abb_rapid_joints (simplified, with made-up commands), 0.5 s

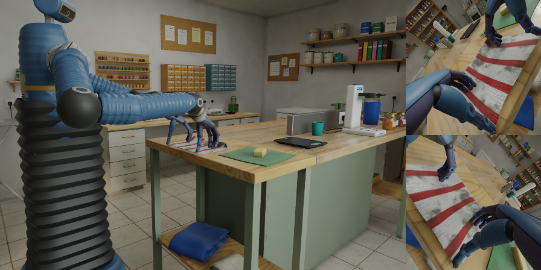R joints -44 66 36 123 68 -52 3, 469 -589 931, 3 0 -100, 97 25 3, 86, tips 15 -9 141, 23 92 142, 6 92 142, -11 93 137. L joints 68 -8 -93 100 30 -92 86, 463 -383 930, 2 -1 -100, -94 34 -2, 91, tips 15 12 144, 23 -94 142, 6 -95 142, -11 -95 138. Torso joints 471. Camera -319 -1562 1210, 62 77 -17, 78 -62 0
T_ROB_R: MoveAbsJ [-43.5,66.1,35.7,122.8,67.5,-52.3,3.2], v10, fine, tool0;
T_ROB_R: g_MoveTo 85.8;
T_ROB_R: Set_thumb [14.8,-9.0,141.2];
T_ROB_R: Set_index [23.3,92.0,142.1];
T_ROB_R: Set_middle [6.1,91.6,142.2];
T_ROB_R: Set_ring [-10.6,92.7,137.4];
T_ROB_L: MoveAbsJ [68.4,-7.8,-92.7,100.4,30.3,-91.7,86.4], v10, fine, tool0;
T_ROB_L: g_MoveTo 91.0;
T_ROB_L: Set_thumb [14.5,11.7,143.9];
T_ROB_L: Set_index [23.0,-93.9,142.0];
T_ROB_L: Set_middle [6.5,-94.5,141.9];
T_ROB_L: Set_ring [-10.9,-95.2,137.6];
Set_torso [471.5];

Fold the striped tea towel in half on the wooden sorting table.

T_ROB_R: MoveAbsJ [-43.3,65.6,34.3,122.3,66.9,-50.7,2.7], v20, fine, tool0;
T_ROB_R: g_MoveTo 86.0;
T_ROB_R: Set_thumb [14.9,-8.7,141.2];
T_ROB_R: Set_index [23.3,92.4,142.1];
T_ROB_R: Set_middle [6.0,92.4,142.2];
T_ROB_R: Set_ring [-10.6,92.9,137.4];
T_ROB_L: MoveAbsJ [67.9,-7.9,-92.8,99.6,30.4,-91.2,86.0], v20, fine, tool0;
T_ROB_L: g_MoveTo 91.1;
T_ROB_L: Set_thumb [14.6,11.9,144.1];
T_ROB_L: Set_index [23.0,-93.7,142.0];
T_ROB_L: Set_middle [6.5,-94.7,141.9];
T_ROB_L: Set_ring [-10.9,-95.4,137.5];
